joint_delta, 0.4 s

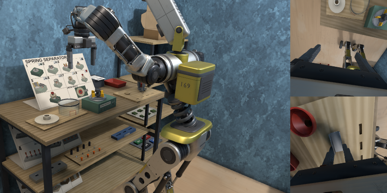R joints 79 53 -91 78 -94 79 -65, 504 -344 38, 0 0 -100, -100 0 0, 28. L joints 2 128 18 114 132 -90 29, 321 326 332, 0 0 -100, 0 -100 0, 110. Torso joints 385. Base. Camera -536 1004 573, 56 -76 -33, -79 -61 8

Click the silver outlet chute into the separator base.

R532509514516510542504472 B500500500
